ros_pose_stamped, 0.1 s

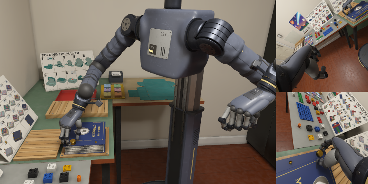R 459 -166 71, 0 0 -100, 97 24 0, 36, tips 15 21 125, 24 72 126, 7 73 125, -10 40 66, -21 39 59. L 229 435 303, 0 0 -100, -88 47 0, 22, tips 16 -21 107, 17 -73 108, 6 -44 74, -10 -40 66, -21 -39 60. Base. Camera 823 685 631, -61 -71 -35, -76 65 2
right_pose: {position: {x: 0.4590, y: -0.1664, z: 0.0708}, orientation: {x: -0.618, y: -0.786, z: 0.000, w: 0.000}}
right_gripper: {position: 0.0361}
right_thumb: {thumb_x: 0.0149, thumb_y: 0.0211, thumb_z: 0.1245}
right_index: {index_x: 0.0237, index_y: 0.0720, index_z: 0.1255}
right_middle: {middle_x: 0.0066, middle_y: 0.0726, middle_z: 0.1249}
right_ring: {ring_x: -0.0098, ring_y: 0.0402, ring_z: 0.0656}
right_little: {little_x: -0.0214, little_y: 0.0392, little_z: 0.0592}
left_pose: {position: {x: 0.2294, y: 0.4345, z: 0.3031}, orientation: {x: -0.512, y: 0.859, z: 0.000, w: 0.000}}
left_gripper: {position: 0.0221}
left_thumb: {thumb_x: 0.0164, thumb_y: -0.0211, thumb_z: 0.1068}
left_index: {index_x: 0.0165, index_y: -0.0727, index_z: 0.1077}
left_middle: {middle_x: 0.0060, middle_y: -0.0437, middle_z: 0.0741}
left_ring: {ring_x: -0.0100, ring_y: -0.0400, ring_z: 0.0660}
left_little: {little_x: -0.0210, little_y: -0.0388, little_z: 0.0600}
base: {forward: 0.0000, left: 0.0000, turn_left: 0.000}

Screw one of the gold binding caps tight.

right_pose: {position: {x: 0.4591, y: -0.1667, z: 0.0706}, orientation: {x: -0.618, y: -0.786, z: 0.000, w: 0.000}}
right_gripper: {position: 0.0177}
right_thumb: {thumb_x: 0.0149, thumb_y: 0.0331, thumb_z: 0.1245}
right_index: {index_x: 0.0237, index_y: 0.0600, index_z: 0.1255}
right_middle: {middle_x: 0.0066, middle_y: 0.0616, middle_z: 0.1249}
right_ring: {ring_x: -0.0098, ring_y: 0.0402, ring_z: 0.0655}
right_little: {little_x: -0.0212, little_y: 0.0393, little_z: 0.0594}
left_pose: {position: {x: 0.2296, y: 0.4345, z: 0.3032}, orientation: {x: -0.512, y: 0.859, z: 0.000, w: 0.000}}
left_gripper: {position: 0.0219}
left_thumb: {thumb_x: 0.0161, thumb_y: -0.0210, thumb_z: 0.1069}
left_index: {index_x: 0.0166, index_y: -0.0727, index_z: 0.1076}
left_middle: {middle_x: 0.0060, middle_y: -0.0436, middle_z: 0.0737}
left_ring: {ring_x: -0.0100, ring_y: -0.0398, ring_z: 0.0652}
left_little: {little_x: -0.0208, little_y: -0.0392, little_z: 0.0596}
base: {forward: 0.0000, left: -0.0001, turn_left: 0.000}
